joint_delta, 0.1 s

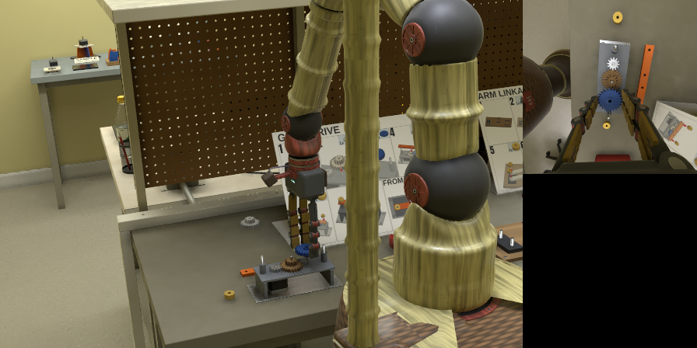R joints -3 5 39 109 0 27 94, 457 25 100, -1 0 -100, 100 -1 -1, 49. Torso joints 247. Base. Camera -763 663 783, 86 -38 -35, -42 -91 -5

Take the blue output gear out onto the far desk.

R500490491503500517500491 B500500500
